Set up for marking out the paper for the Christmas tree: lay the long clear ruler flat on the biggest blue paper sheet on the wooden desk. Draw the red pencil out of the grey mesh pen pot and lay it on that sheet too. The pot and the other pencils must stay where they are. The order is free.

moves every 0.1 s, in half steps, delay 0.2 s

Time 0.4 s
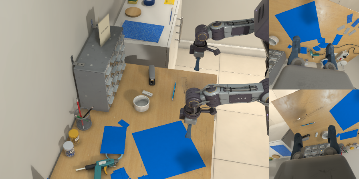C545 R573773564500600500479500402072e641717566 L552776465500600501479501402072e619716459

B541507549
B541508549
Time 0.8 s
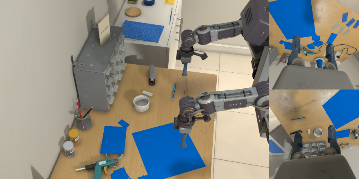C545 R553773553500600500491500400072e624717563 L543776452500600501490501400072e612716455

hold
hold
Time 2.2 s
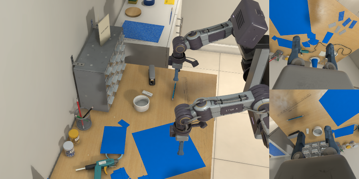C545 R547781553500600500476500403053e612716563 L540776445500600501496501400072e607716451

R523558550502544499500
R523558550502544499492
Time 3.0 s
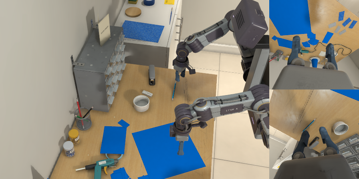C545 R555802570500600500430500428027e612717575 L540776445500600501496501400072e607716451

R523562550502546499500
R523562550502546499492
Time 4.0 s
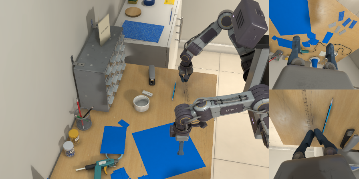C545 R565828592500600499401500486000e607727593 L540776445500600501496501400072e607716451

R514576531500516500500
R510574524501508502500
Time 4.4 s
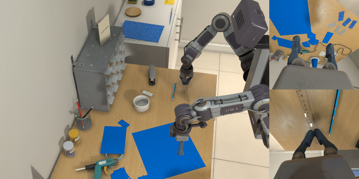C545 R568841598501600500400501501000e603734599 L540776445500600501496501400072e607716451

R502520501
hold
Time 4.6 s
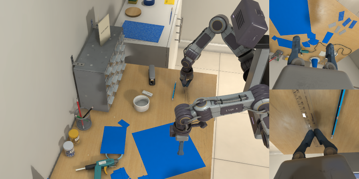C545 R568846600501600500400501502000e601738600 L540776446500600501496501400072e607716451

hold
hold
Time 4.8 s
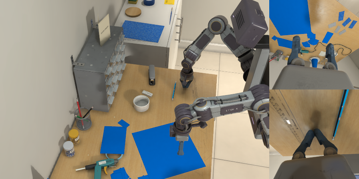C545 R569847600500600500400500502000e600739601 L540776445500600501496501400072e607716451

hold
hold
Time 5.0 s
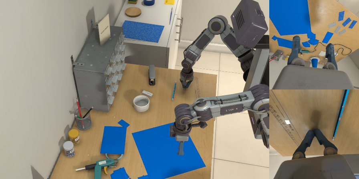C545 R569847600500600500400500502000e600739601 L540776445500600501496501400072e607716451

R509500502
R519500501
R536500503500502500500
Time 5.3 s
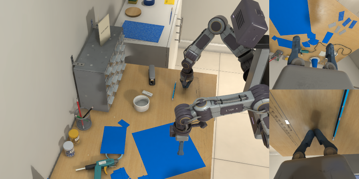C545 R569847600500600500400500502000e600739601 L540776445500600501496501400072e607716451

R552502503
R563502504
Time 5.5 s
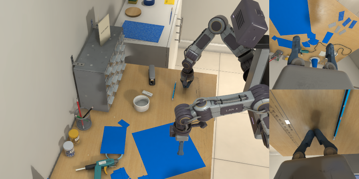C545 R570847600500600500400500502000e601739601 L540776445500600501496501400072e607716451

R565502504499502498500
R554500502
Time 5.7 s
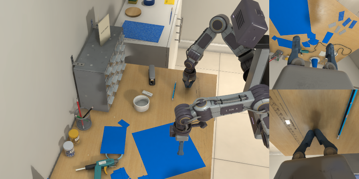C545 R573847600500600500400500503000e603738603 L540776445500600501496501400072e607716451

R540500502
hold
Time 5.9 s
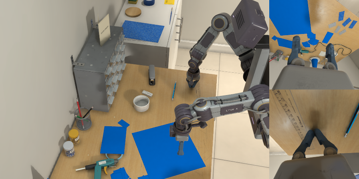C545 R579848600500600500400500503000e605737604 L540776445500600501496501400072e607716451

R511500501
hold
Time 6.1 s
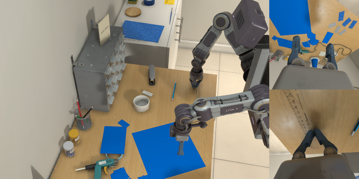C545 R582848601500600500400500504000e607736605 L540776445500600501496501400072e607716451

hold
hold
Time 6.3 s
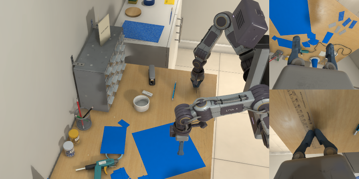C545 R584848601500600500400500504000e608736606 L540776445500600501496501400072e607716451

R502502499500502500500
R506502500
R510502499500504500500
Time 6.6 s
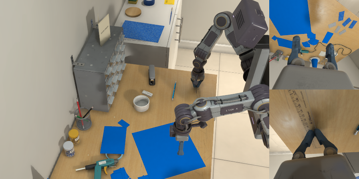C545 R584848601501600500400501504000e608736606 L540776445500600501496501400072e607716451

R512502499
R512504499
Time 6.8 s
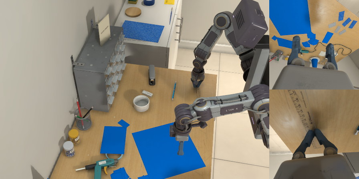C545 R585848601501600500400501504000e608736606 L540776445500600501496501400072e607716451

R510506499500502500500
R506510500
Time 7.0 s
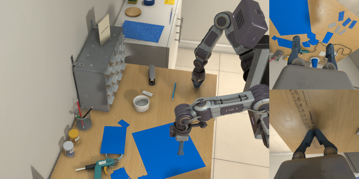C545 R586848601501600500400501505000e608736606 L540776445500600501496501400072e607716451

R502512501
R500512500
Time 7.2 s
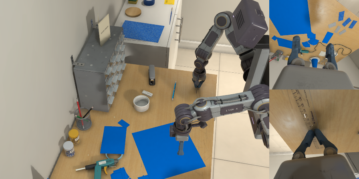C545 R587848601500600500400500506000e609736606 L540776445500600501496501400072e607716451

R500512500
R500500500
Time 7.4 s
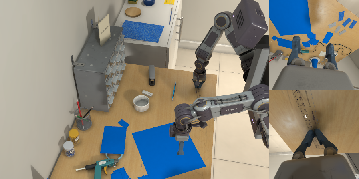C545 R587849601500600500400500506000e608737607 L540776445500600501496501400072e607716451

hold
hold
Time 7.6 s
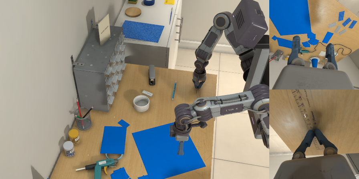C545 R587850601500600500400500506000e608738607 L540776446500600501496501400072e607716451

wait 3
R502504522
R504508547
R505508575
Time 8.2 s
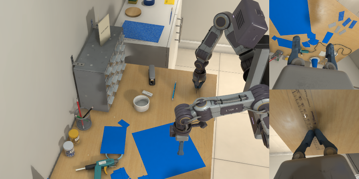C545 R587850601500600500400500506000e608737607 L540776445500600501496501400072e607716451

R507508591
R507508599
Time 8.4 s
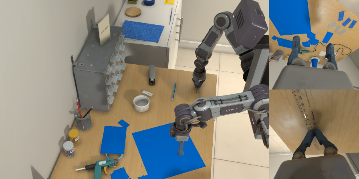C545 R587850603500600500400500506000e609738608 L540776445500600501496501400072e607716451

R508508601
R506508595
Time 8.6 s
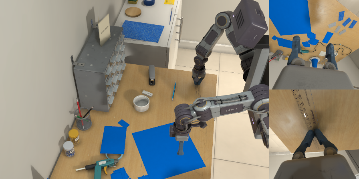C545 R587850610500600499400500506000e611738610 L540776445500600501496501400072e607716451

R508506587
R507498560
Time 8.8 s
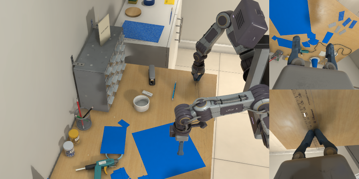C545 R587850616500600499400500506000e613739612 L540776445500600501496501400072e607716451

R505488536502500499540
R504486540502500499540
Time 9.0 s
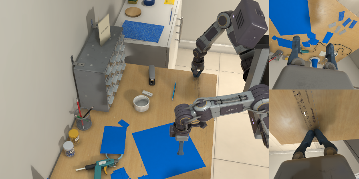C545 R588850624500600499400500506000e614740613 L540776446500600501496501400072e607716451

R503488559500500500540
R504496578500500500536
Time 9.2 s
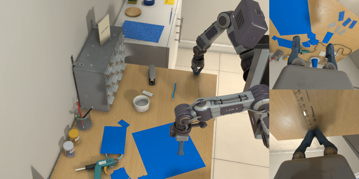C545 R589850630501600500400501506000e615741614 L540776446500600501496501400072e607716451

R504500580
R503502557
